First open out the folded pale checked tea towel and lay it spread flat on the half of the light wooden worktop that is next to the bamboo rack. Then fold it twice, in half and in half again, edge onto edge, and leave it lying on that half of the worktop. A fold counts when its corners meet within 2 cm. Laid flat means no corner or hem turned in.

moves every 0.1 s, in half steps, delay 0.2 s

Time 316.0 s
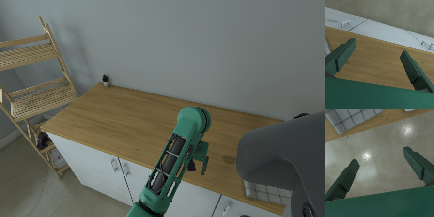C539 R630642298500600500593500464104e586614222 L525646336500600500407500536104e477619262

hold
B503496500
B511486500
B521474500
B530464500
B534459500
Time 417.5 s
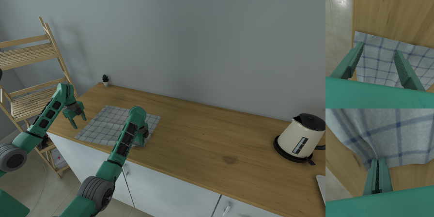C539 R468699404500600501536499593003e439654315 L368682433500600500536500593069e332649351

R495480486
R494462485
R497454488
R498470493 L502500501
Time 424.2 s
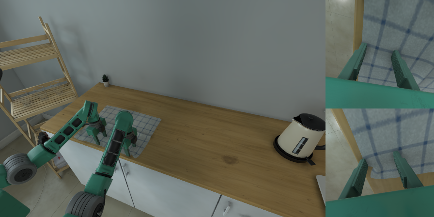C539 R454697392499600500536500593058e432659304 L405697412501600500536500593055e345658343

hold
R502496497
R507488495500500497490
R521482489501500498490
R536484483500498500490
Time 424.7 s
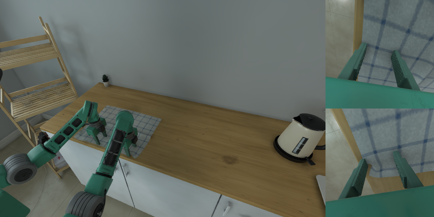C539 R454696392499600500536500593058e432659304 L405697413501600500536500593055e345658343

R543496480
R536510483
R521520489500502500491
R508520496
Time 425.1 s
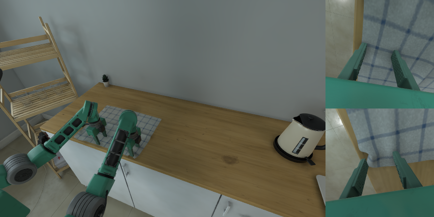C539 R462694389500600500536500593049e434659302 L405697413500600500536500593055e345658343

R501516498
R501510498
R504508495
R509506495498500499504
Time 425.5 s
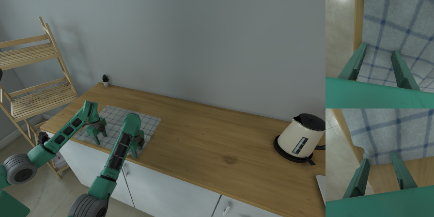C539 R464697388500600500536500593044e435660301 L405697413500600500536500593055e345658343

R513506493
R515506491500500500506
R515506491
R512506491
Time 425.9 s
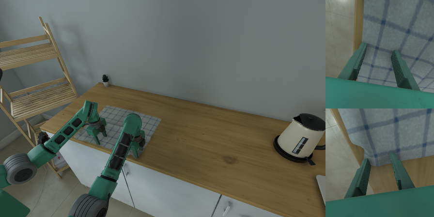C539 R466697387500600500536500593044e435660301 L405697413501600500536500593055e345658343

R508506493
hold
hold
hold
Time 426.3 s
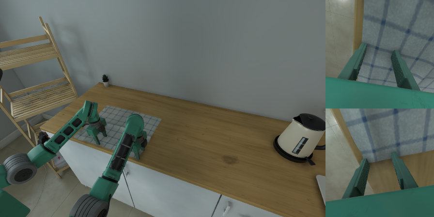C539 R467697387500600501536499593049e436660301 L405697413501600500536500593055e345658343

R501486496 L497488498
R501462498 L493466502
R506446518 L484446523503500500500
R510444539501500498503 L471444551
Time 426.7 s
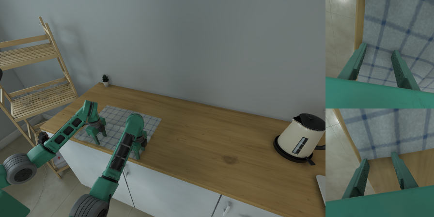C539 R468695386500600500536500593050e436660301 L404695412500600499536501593056e345658343

R512454555 L458454574503500500500
R515468565503500500500 L451470586
R517476566 L445478589503500500500
R517476566504500498500 L444476591504500498500
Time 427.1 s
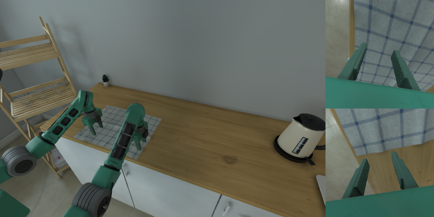C539 R470684396500600501536499593050e439650311 L396685426500600501536499593056e345650351

R515476568 L444476591
R515478565504500498500 L447476588503500500500
R514478560 L454478578504500498500
R513484548504500498500 L463482563
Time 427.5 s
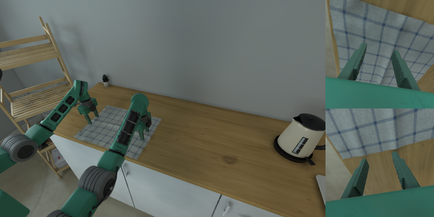C539 R474680408501600502536498593053e442643320 L386680443501600502536497593056e343643360

R508490535 L471490543503500500500
R504494524 L481492531
L490498515
hold
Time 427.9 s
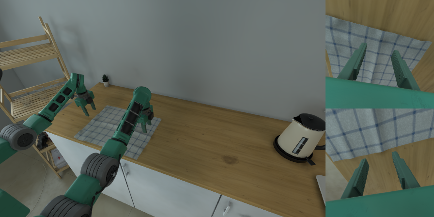C539 R476676418502600504536496593053e444633328 L378677456502600504536496593056e340634369

hold
R500500500
hold
hold
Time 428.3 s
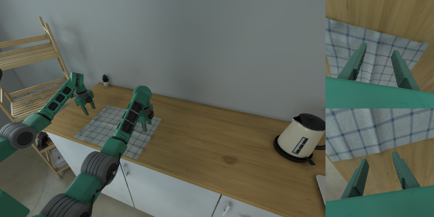C539 R476676419502600504536495593053e445633329 L378677456502600504536495593056e340634369

hold
R503520500499500502500 L499520502
R504544501 L499542504497500500500
R507568501496500502500 L499566504493500502500
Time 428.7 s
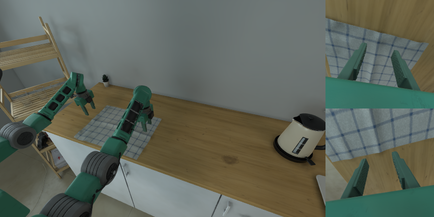C539 R476677419502600504536495593053e445633329 L378678457502600505536495593056e340634369

R509576502493500502500 L498576506493500502500
R508572503 L498574506496500502500
R503556502 L499558504
R500542500500500500500 L499540502500500500500
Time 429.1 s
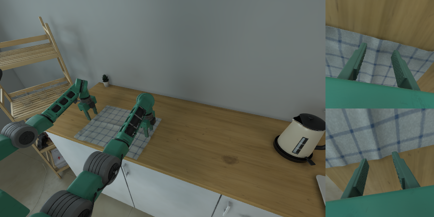C539 R478692419500600500536500593053e446635330 L378693458500600500536500593056e340635371

R500526500 L498526499
R502512501 L500516500500500500497
R500514497500500500495 L498516496500500500492
hold
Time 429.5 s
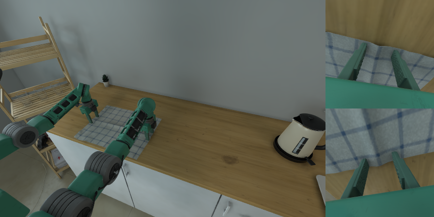C539 R478697420500600501536500593052e446635330 L378697459500600500536500593055e340635371

hold
R499512494
hold
hold
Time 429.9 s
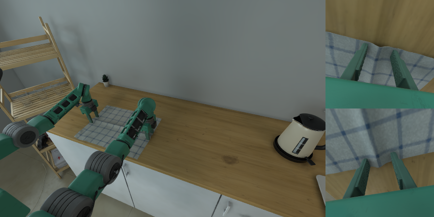C539 R478697420500600501536500593047e446635330 L378697459500600500536500593048e340635371

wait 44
R499512494498500499495 L498512496499500502495
L498514496
R499514494500500500490 L498514496500500500490
L498516493
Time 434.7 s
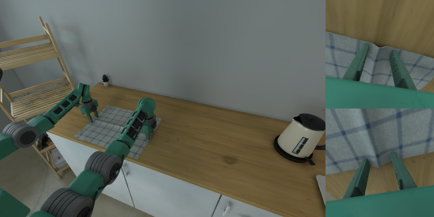C539 R478697420500600500536500593047e446635330 L378697459500600500536500593047e341635372

R499516494500500500490 L498516493500500500490
R499516494498498499490 L497516495500500500490
R499514494498500499490 L497514495499500502490
R498514496500500500500 L498514496
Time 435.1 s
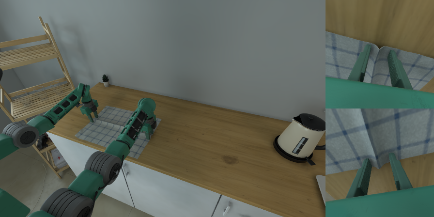C539 R478698420500600501536499593037e446635330 L378698459500600500536499593035e340636371

R499516494499500502490 L498514496500500500492
hold
R498516493500500500490 L498514493500500500490
R497516495500500500490 L498514493499500502495
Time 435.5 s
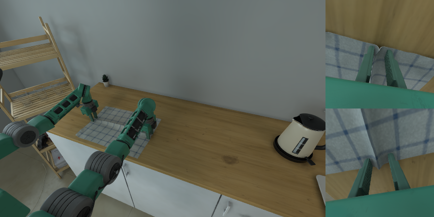C539 R478698420500600500536500593030e446635331 L378698459500600500536499593019e340636371

R498514493498500499490 L498514493499500502493
R498514496498500499491 L498512496498500499494
R497514495499500502493 L497514495498500499494
R497514495499500502495 L497516495499500502494
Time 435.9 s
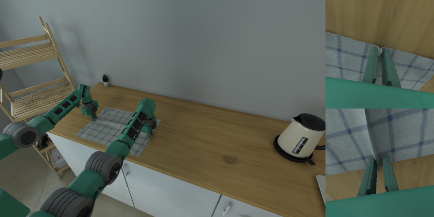C539 R478699420500600500536499593013e446636330 L378699459500600501536500593012e340636371

R499514494 L497518495499500502500
hold
R499514494
hold
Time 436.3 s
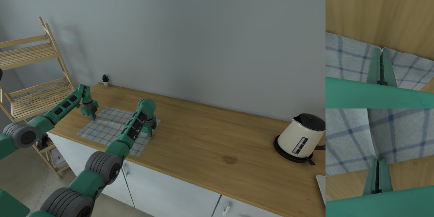C539 R478699420500600500536500593003e446636330 L378699459500600500536500593003e340636371

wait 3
R500492500503500500500 L500494500503500500500
R502468504507500498500 L502468504507500498500
R507432513511500496500 L506434512511500496500
R510408523512500494500 L507408523514500495500
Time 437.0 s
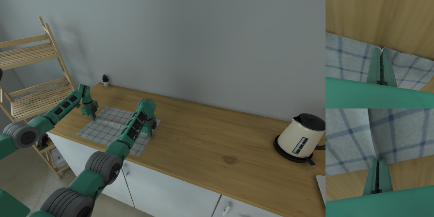C539 R478698420500600502536498593003e446637330 L378698459501600501536498593003e340637371

R513398535519500492500 L513398535519500492500
R514400541525500491500 L515398542525500491500
R517402544529500489500 L517402544527500491500
R520402549530500488500 L520402549529500489500
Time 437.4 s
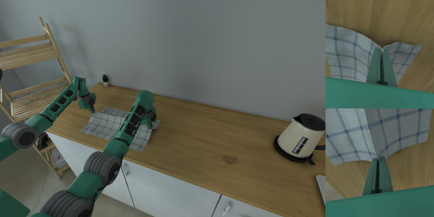C539 R481679426505599514536485592003e446634329 L380679464506599514535485592003e340635370

R521410557531500489500 L521410557533500487500
R522426563533500487500 L522426563534500486500
R523458558534500486500 L521458557533500487500
R517486549533500487500 L519484548533500487500
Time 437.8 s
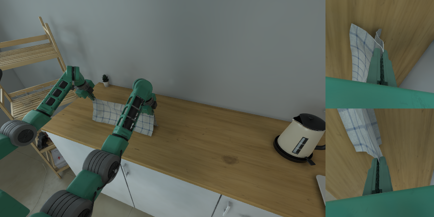C539 R485659437513593535534463587003e446631330 L384659475513593535533462587003e340632371

R502526507521500493500 L503526505522500492500
R485556460 L487556462
R473574431500500500500 L475574432499500502500
R470576421497500500500 L470576421496500502500
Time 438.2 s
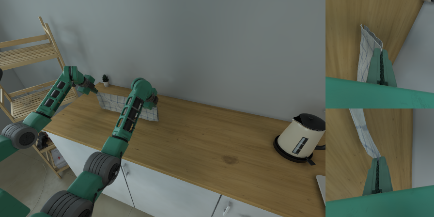C539 R487658442520584551530446578003e444643326 L387658481520584551530445578003e339643366

R470570421496500502500 L470572421496500502500
R470570421 L469570420
R470570418 L470570418497500500500
R468570414 L470570415
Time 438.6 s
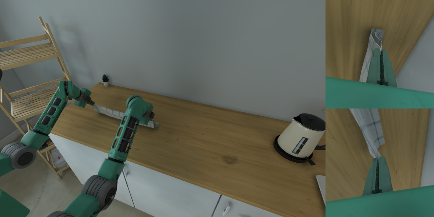C539 R481673426519585550531447579003e439661312 L380673465519585550530447579003e333662353

R467566416 L468566414
R469562417 L470562415
R472550425 L472550425
R477538436 L477538436
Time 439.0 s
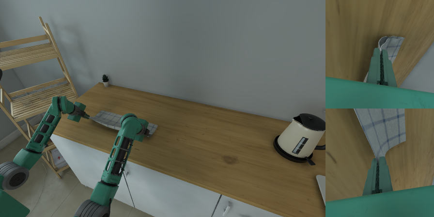C539 R474687408519585549531447579003e433675294 L373687447519585549530447579003e326675336

R483526456 L483526454
R488518470 L489518469
R494508485 L494510485
hold
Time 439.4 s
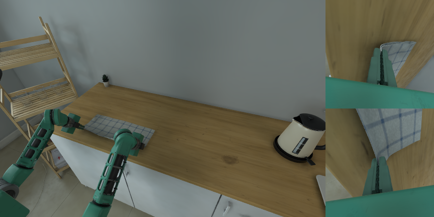C539 R469695396519585549531447579003e429680283 L369695434519585549530448580003e321680325

R502500501
hold
hold
hold
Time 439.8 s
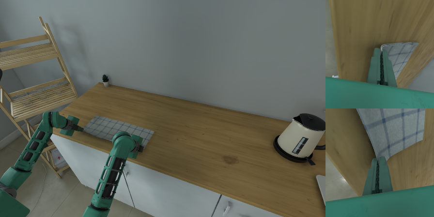C539 R469695395519585549531447579003e428680282 L368695434519585549530448580003e321680324

R498496499500500500507 L500496497500500500507
R497492495500500500523 L498492493500500500522
R494480482 L494480482
R489470471497500500538 L488468473499500502538
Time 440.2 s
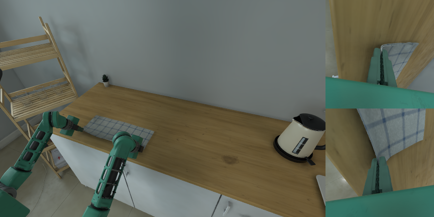C539 R468695395519585549531448579003e428680282 L368695433519585549530448580003e320680324

R488448470493500502500e501480506 L488448470493500502500e498500496
R492432478486500505534 L492432478486500505540
R502428501481500508500 L502428504481500508533
R508438522478500508521 L510440523477500510529
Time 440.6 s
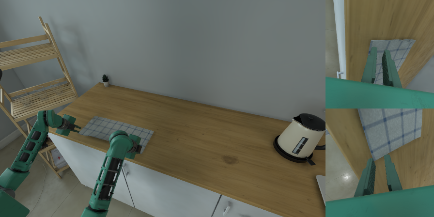C539 R466686389518587546531450581030e429676283 L366687427518587546531450581023e321679326

R510452526481500508500 L512454524479500507500
R505468517486500505500 L506466515486500505500
R502488504493500502500 L502486504
R498498499 L498496499497500500500
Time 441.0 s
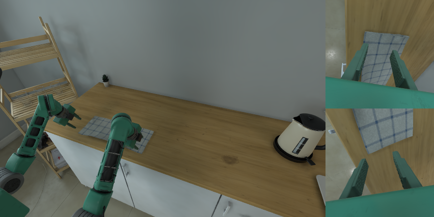C539 R468675392513593535534462586056e433668295 L367675431513593535533463587054e327671337

hold
hold
L502500501
R500500500
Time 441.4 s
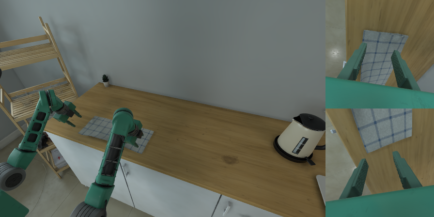C539 R468674392512594532534465587056e434666297 L367673431513594532533466588056e328668340

hold
B499502495
B497506485
B496512472
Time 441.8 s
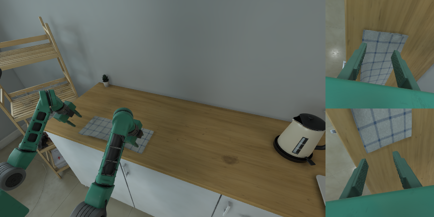C539 R468673392513594532534465587056e434666297 L368674431513594532534466588056e328668340

B494518460
B492523450
B491527441
B490530433
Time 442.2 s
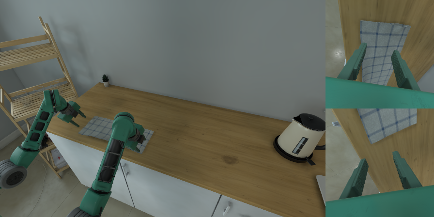C539 R472673381516594531544465583056e428666290 L377673430516594530543466583056e327668344

B490533428
B489535424
B489536422
B489535421
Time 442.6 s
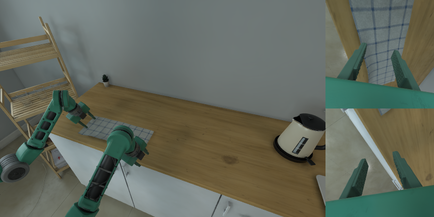C539 R476673357522594527560465572056e414666278 L394674426522594526560466573056e327668353

B489535421
B489534425
B490531431
L499500502 B491528439
